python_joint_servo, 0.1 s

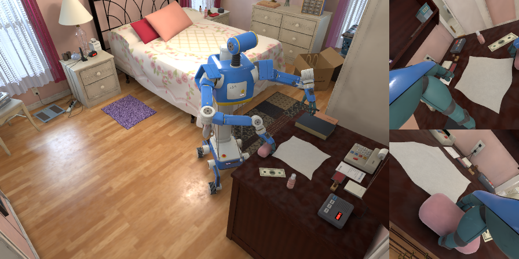R joints 69 32 -72 95 -132 61 -131, 583 65 860, 0 0 -100, 84 55 0, 64, tips 15 7 125, 21 86 126, 4 87 125. L joints 32 70 6 120 68 -100 34, 508 342 1091, 0 0 -100, -100 0 0, 96, tips 15 12 123, 21 -106 124, 4 -106 125. Torso joints 568. Base. Camera 1683 -674 2121, -74 16 -66, 23 97 -2
right.servo_j([1.211, 0.567, -1.249, 1.661, -2.304, 1.061, -2.278])
right.gripper.move(0.064)
right.move_thumb(0.015, 0.007, 0.125)
right.move_index(0.021, 0.086, 0.126)
right.move_middle(0.004, 0.087, 0.125)
left.servo_j([0.551, 1.214, 0.098, 2.095, 1.196, -1.751, 0.602])
left.gripper.move(0.096)
left.move_thumb(0.015, 0.012, 0.123)
left.move_index(0.021, -0.106, 0.124)
left.move_middle(0.004, -0.106, 0.125)
torso.move(0.568)
base.move(0.000, 0.000, 0.000)

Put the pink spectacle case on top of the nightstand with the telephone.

right.servo_j([1.212, 0.567, -1.249, 1.661, -2.303, 1.061, -2.278])
right.gripper.move(0.050)
right.move_thumb(0.017, 0.034, 0.121)
right.move_index(0.020, 0.069, 0.124)
right.move_middle(0.004, 0.076, 0.123)
